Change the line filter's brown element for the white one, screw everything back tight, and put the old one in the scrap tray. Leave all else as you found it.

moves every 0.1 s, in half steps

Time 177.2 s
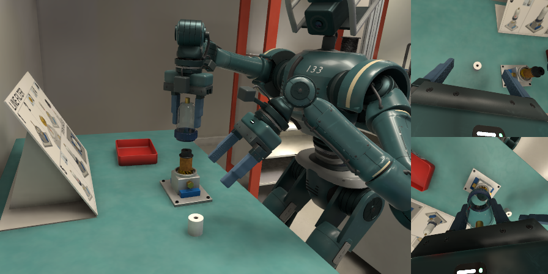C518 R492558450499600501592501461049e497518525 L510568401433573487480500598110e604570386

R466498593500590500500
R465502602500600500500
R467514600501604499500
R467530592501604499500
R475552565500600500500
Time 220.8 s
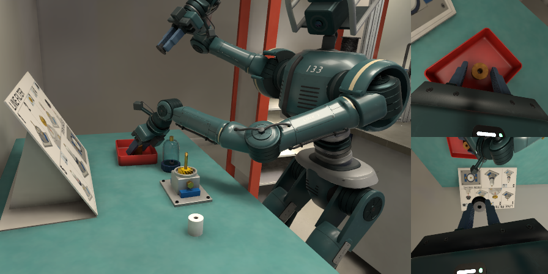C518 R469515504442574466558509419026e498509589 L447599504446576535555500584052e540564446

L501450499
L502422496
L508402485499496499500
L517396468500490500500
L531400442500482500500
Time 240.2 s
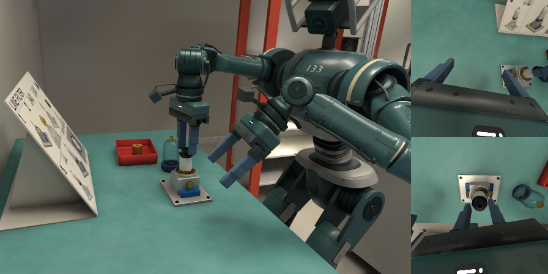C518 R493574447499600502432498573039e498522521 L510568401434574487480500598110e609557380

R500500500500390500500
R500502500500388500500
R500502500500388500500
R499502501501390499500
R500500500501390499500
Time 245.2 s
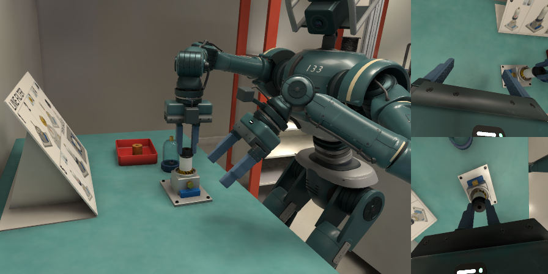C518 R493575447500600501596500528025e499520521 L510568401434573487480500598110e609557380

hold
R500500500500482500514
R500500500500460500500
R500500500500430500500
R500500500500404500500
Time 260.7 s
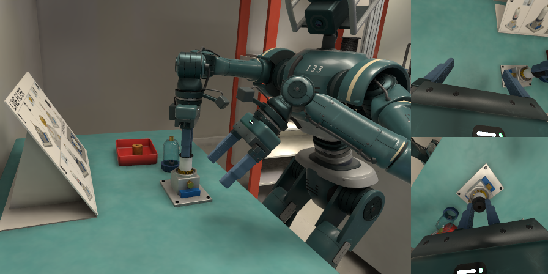C518 R493576447499600501484501401026e498526521 L510568401434573487480500598110e609557380

R500500500500598500500
R500500500500608500500
R500500500500612500500
R500500500501612501500
R500500500501612501500
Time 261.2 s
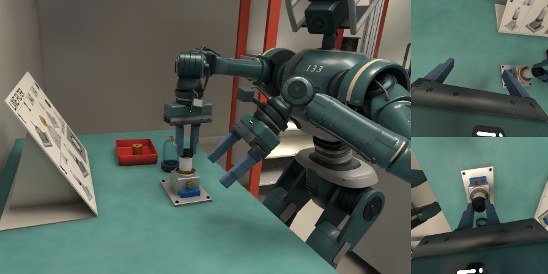C518 R493576447499600501408500460026e498525521 L510568401434574487480500598110e609557380

R500500500500612503500
R500500500500614503500
R500500500500612503500
R500500500501612501500
R501500501501610501500
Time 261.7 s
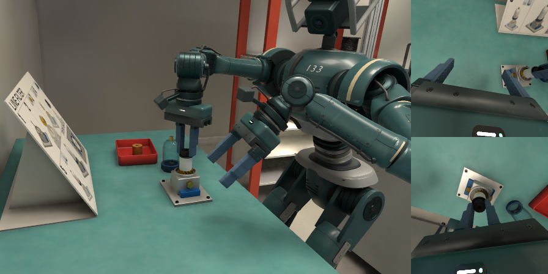C518 R493576447500600502419499559026e498524521 L510568401434574487480500598110e609557380

R501500501500608503500
R501500501501598501500
R501500501501588501500
R501500501501584501500
R500500500500584500500
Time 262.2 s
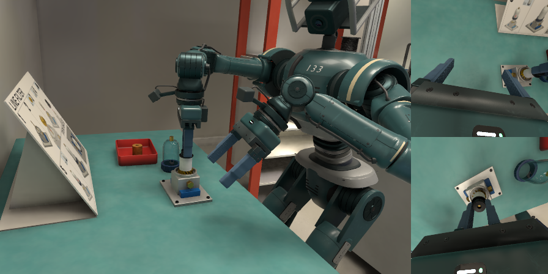C518 R493576447499600502491498600026e498523521 L510568401434573487480500598110e609557380

R499500499500584500500
R500500500500582500500
R500500500501582501500
R500500500501584501500
R500500500500584500500
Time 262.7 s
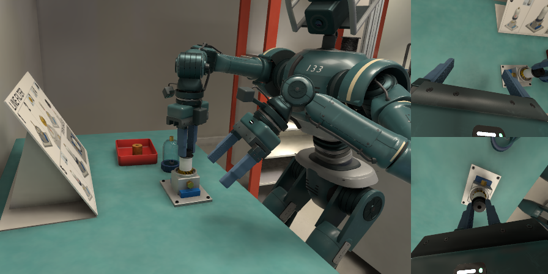C518 R493576447499600502562499579026e498523521 L510568401434573487480500598110e609557380

R500500500500582500500
R499500501500580500500
R500500500500574500500
R500500500500552500500
R500500500501528499500
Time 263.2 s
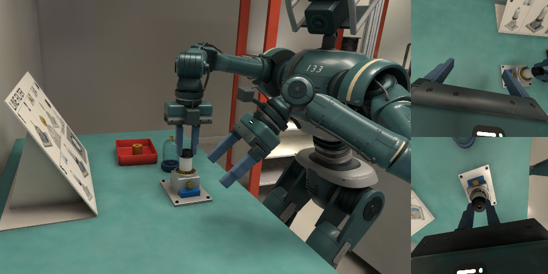C518 R493576447500600501595500531026e498522521 L510568401434574487480500598110e609557380

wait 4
R501500501500502500500
hold
hold
R500500503500502500519
hold
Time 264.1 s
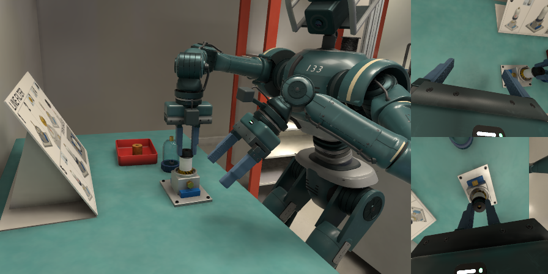C518 R493576447500600502596500529030e498522521 L510568401434574487480500598110e609557380

hold
hold
hold
hold
R501492499500500500540
R500482500500494500500
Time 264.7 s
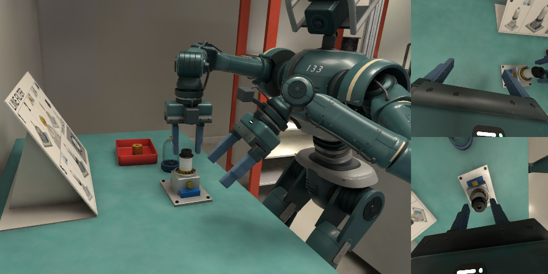C518 R493575447500600502596500529051e498521522 L510568401434574487480500598110e609557380

R498468504500478500500
R496460514500456500500
R487472539500430500500
R475492565500410500500
R469506588501402499500
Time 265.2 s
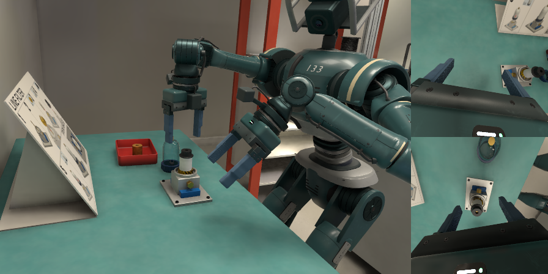C518 R489569457499600501564499577084e495519529 L510568401433573487480500598110e609557380

R465510599501400499500
R465510602501400499500e475506601
R465510596501406499500
R474508575501428499500
R482506549501452499500
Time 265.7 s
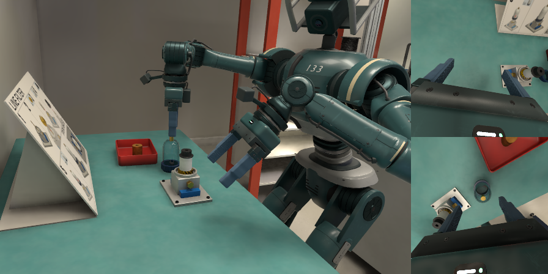C518 R481571479499600502495498600084e489521553 L510568401433573487480500598110e609557380

R492502524500474500500
hold
hold
hold
hold
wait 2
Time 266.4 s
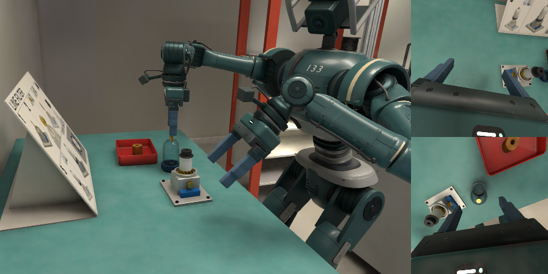C518 R480572482499600502484498599084e489521556 L510568401434573487480500598110e609557380

R500506500
R499514499500500497484
R499530499499500496500
R500546497
R500558500499500499500
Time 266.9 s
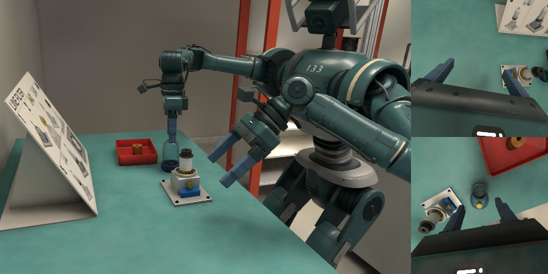C518 R480579482501600501483499599068e488525556 L510568401434573487480500598110e609557380

R500562500
R500562500
R500558500
R500542500
R500526500
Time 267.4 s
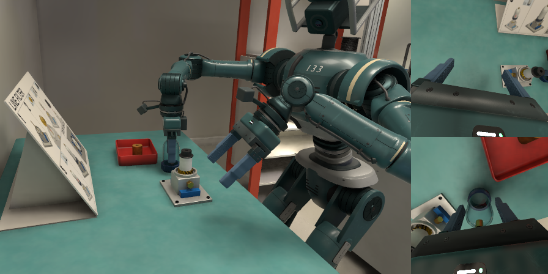C518 R480593482502600501483500599068e488532556 L510568401434574487480500598110e609557380

hold
R500504500
R500500500500500500460
R500500500500500500460
R500500500500500500460
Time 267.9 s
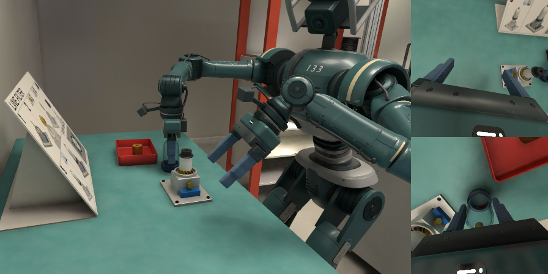C518 R480594482502600501483499599058e488533556 L510568401434573487480500598110e609557380

R500500500500500500460
R500500500500500500460
R500500500500500500490
R500500500500500500490
R500500500500500500490
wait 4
R500492500
R501480499
R501452499
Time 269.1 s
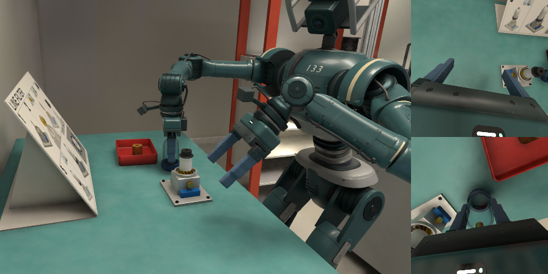C518 R480592482502600501483500599049e488532556 L510568401434574487480500598110e609557380

R500426500500494500500
R500408500500476500500
R500402500500456500500
R500402497499432499500
R503408492497412500500
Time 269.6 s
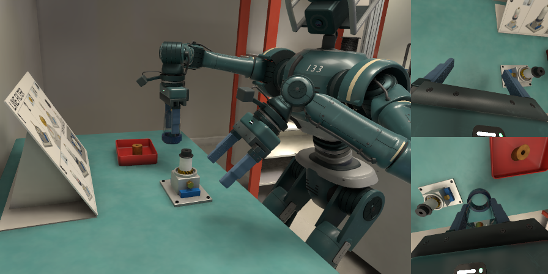C518 R480569482502600501454500589049e489522556 L510568401433573487480500598110e609557380

R511432471499400501500
R518458446499398501500
R527482419500398503500
R535494404500398503500
R539500397500398503500
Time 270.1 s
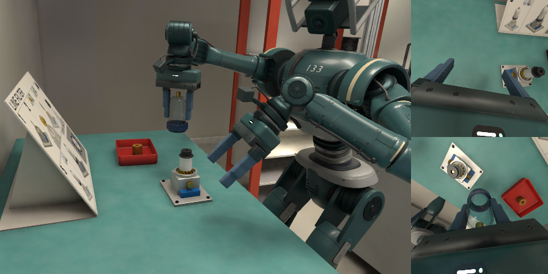C518 R486558466500600502401500515049e492518539 L510568401434574487480500598110e609557380

R536502400499398501500
R528502418499396501500
R521504440499398501500
R512512468499398501500
R503522489500398500500
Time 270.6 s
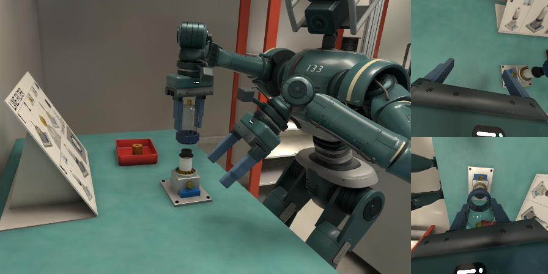C518 R493560447499600501430500429049e500518520 L510568401434573487480500598110e609557380

R499536499500398500500
R500544500500398500500
R500542500501398499500
R500530500501398499500
R500518500500398500500
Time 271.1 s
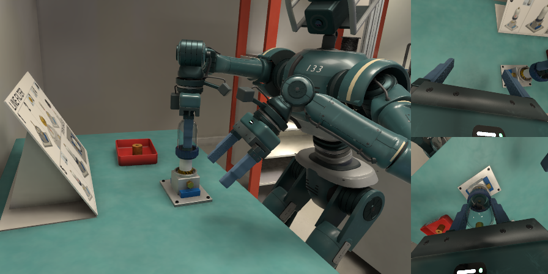C518 R493569447499600501517501401049e498524521 L510568401434574487480500598110e609557380

R499508501500398500500
R500502500501398499500
R500500500501400499500
R500500500500416500500
R500500500500436500500
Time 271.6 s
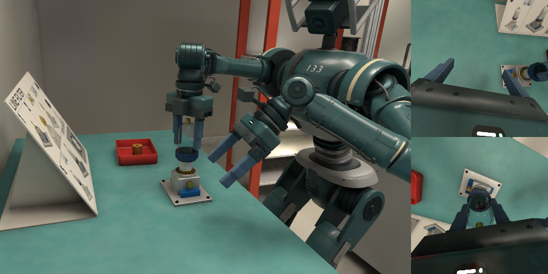C518 R493571447499600501587501451049e498525521 L510568401434574487480500598110e609557380

R500498500500464500500
R500498500500484500500
hold
R500500500
hold
hold
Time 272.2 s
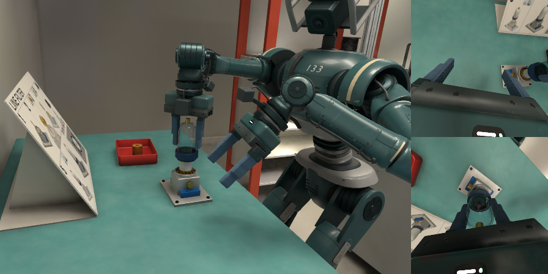C518 R493570447499600501595501468049e498525521 L510568401434574487480500598110e609557380

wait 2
R500502500
R500512500
R500524500
R500532500
R499532501
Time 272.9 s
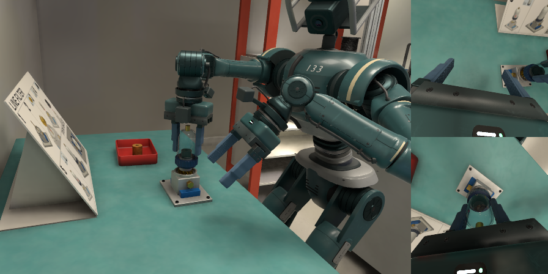C518 R493576447499600501595501467049e498527521 L510568401434574487480500598110e609557380

R500526500
R500518500
R500510500
hold
hold
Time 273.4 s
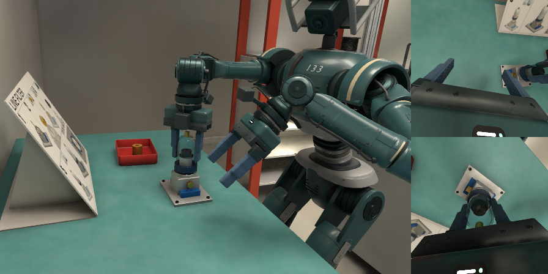C518 R493579447499600501595501467049e497530522 L510568401433573487480500598110e609557380

R501504499500518500500
R501504499500540500500
R501504499500570500500
R500504500500596500500
R500504500500610500500
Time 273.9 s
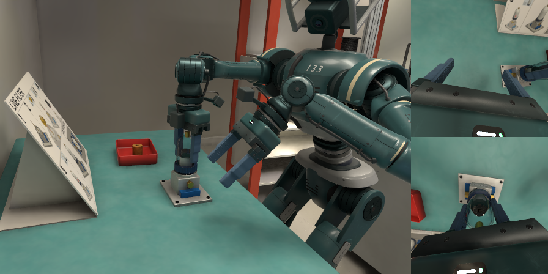C518 R493579447499600501569501428049e498530521 L510568401434573487480500598110e609557380

R500504500499614501500
R500504500499614501500
R500504500499614501500
R500504500499614501500
R500504500500614503500
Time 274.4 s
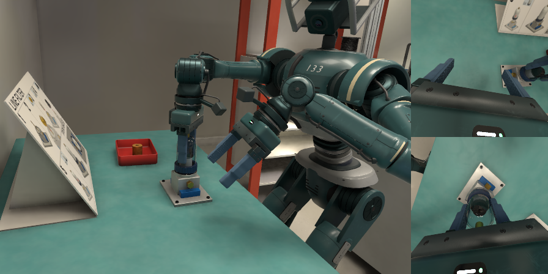C518 R493579447500600501462501407049e497529521 L510568401434573487480500598110e609557380

R500502500500612503500
R500502500500612503500
R500502500500614503500
R500502500500614503500
R500500500500614503500
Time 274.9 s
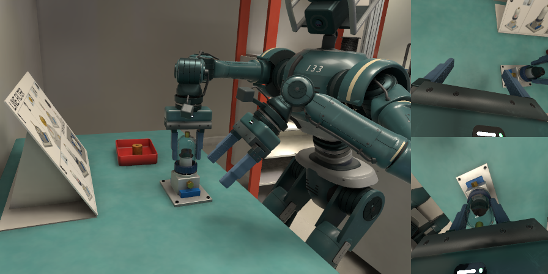C518 R493579447500600501401500486049e497529521 L510568401434574487480500598110e609557380

R500500500500612503500
R500500500501612501500
R500498500503612503500
R500498500503614503500
R500498500503614503500
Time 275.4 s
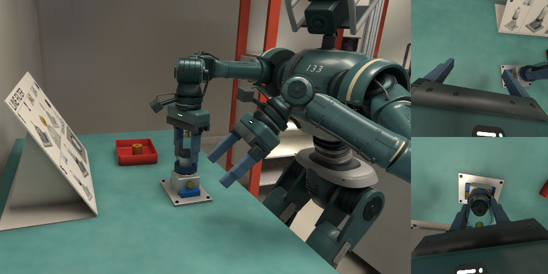C518 R493579447500600501438499578049e497529522 L510568401434574487480500598110e609557380

R501498501501612501500
R501496501501612501500
R501496501501612501500
R500496500501612501500
R501494499503612500500
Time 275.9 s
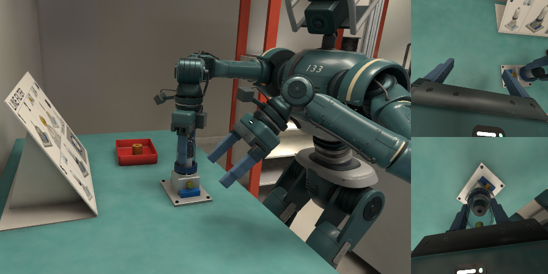C518 R493579447500600500536500593049e497529522 L510568401434574487480500598110e609557380

R501494499503612500500
R501494499503612500500
R501492499501604501500
R501492499500576500500
R501492499501544499500
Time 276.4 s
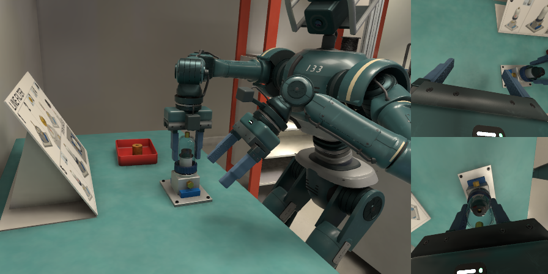C518 R493579447499600501594500534049e497528522 L510568401434574487480500598110e609557380

R501492499501518499500
hold
hold
R501492499501482499513
R501492499501460499500
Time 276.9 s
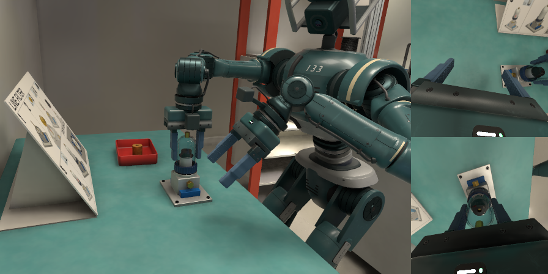C518 R493578447500600501592500538057e497528522 L510568401434573487480500598110e609557380

R500496500503430500500
R499502501501404499500
R499504501501392499500
R501502501500390500500
R500502500500388500500
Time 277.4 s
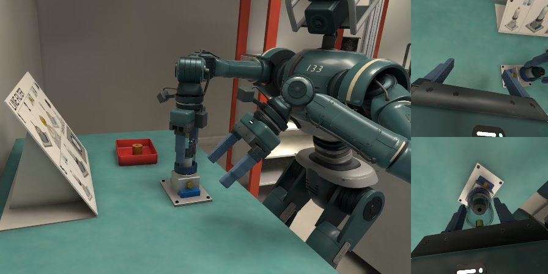C518 R493579447499600502537499593062e498528521 L510568401434574487480500598110e609557380

R500500500500388500500
R500500500500388500500
R500500500500388500500
R500500500501388499500
R500500500501388499500
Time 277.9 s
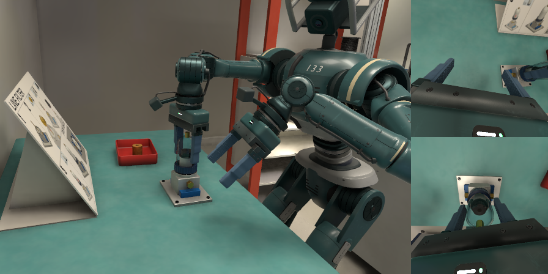C518 R493579447499600502439498579062e498528521 L510568401434574487480500598110e609557380

R500500500500388500500
R500502500500390500500
R500502500500390500500
R500500500501388499500
R500500500501388499500
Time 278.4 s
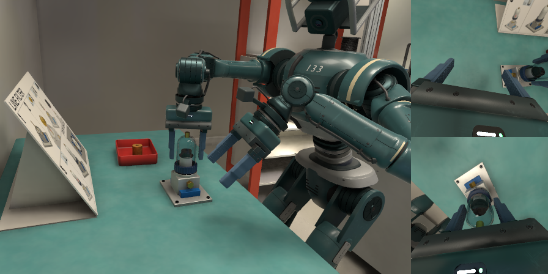C518 R493579447499600501402499478062e498528521 L510568401434573487480500598110e609557380

R500500500500388500500
R500500500500388500500
R500500500500388500500
R500500500501390499500
R500500500501390499500
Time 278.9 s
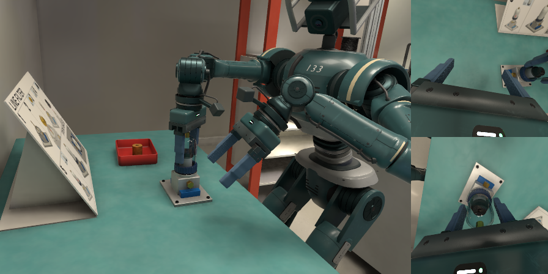C518 R493579447499600501459500409062e497529522 L510568401434573487480500598110e609557380

R500500500501388499500
R500500500500388500500
R500500500500388500500
R500502500501388499500
R500502500501388499500
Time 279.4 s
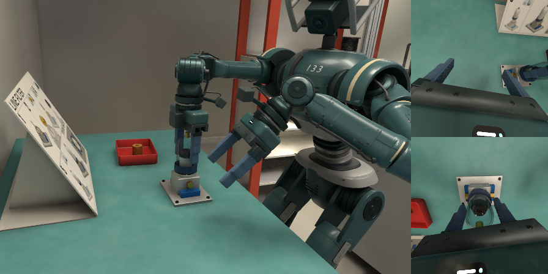C518 R493579447499600501558501418062e497529522 L510568401434573487480500598110e609557380

R500500500500394500500
R500500500500418500500
R500500500500448500460
R500500500500490500460
R500500500500530500460
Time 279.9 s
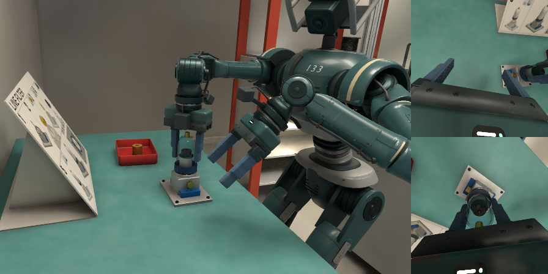C518 R493579447499600501592501462050e497529522 L510568401434574487480500598110e609557380

R500500500500570500460
R500500500500598500490
R500500500500610500490
R500500500500612500490
R500500500500612500500
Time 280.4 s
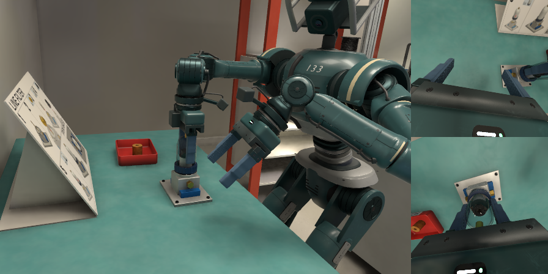C518 R493579447500600501526501403049e497529522 L510568401434573487480500598110e609557380

R500500500499612501500
R500500500499612501500
R500500500500612503500
R500500500500614503500
R500500500500614503500
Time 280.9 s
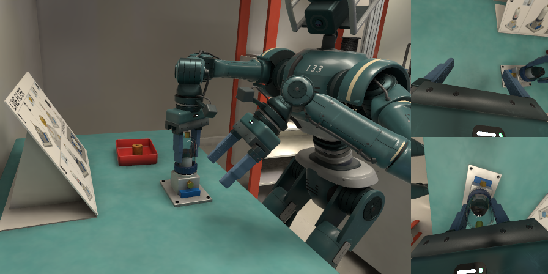C518 R493579447500600501438500422049e497528522 L510568401434574487480500598110e609557380

R500500500500612503500
R500500500500612503500
R500500500500612503500e500508500
R500500500500612503500
R500500500500612503500
